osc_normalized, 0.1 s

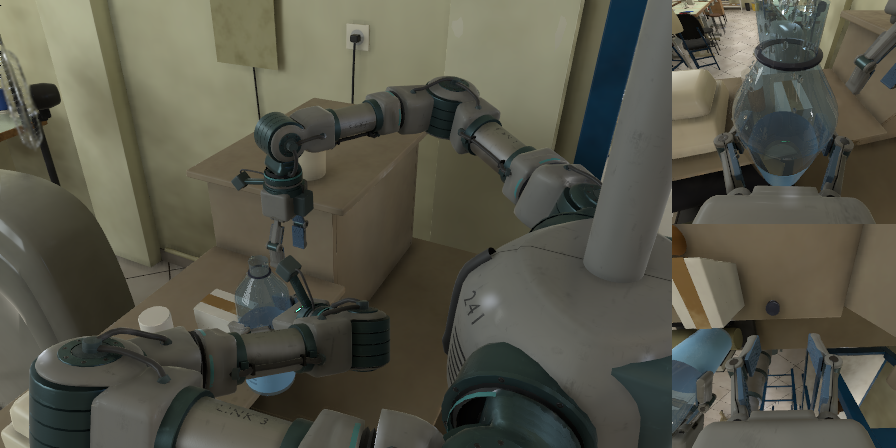R 486 -171 356, 0 -1 -100, 4 -100 1, 61. L 432 -7 352, 92 -18 -35, -20 -98 -1, 76. Base. Camera 0 490 901, 43 -74 -51, -87 -50 -1

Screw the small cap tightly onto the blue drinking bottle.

[0.000, 0.036, -0.138, -0.004, 0.001, 0.073, -0.32, 0.000, 0.000, 0.000, 0.000, 0.000, 0.000, -0.39, 0.000, 0.000, 0.000]
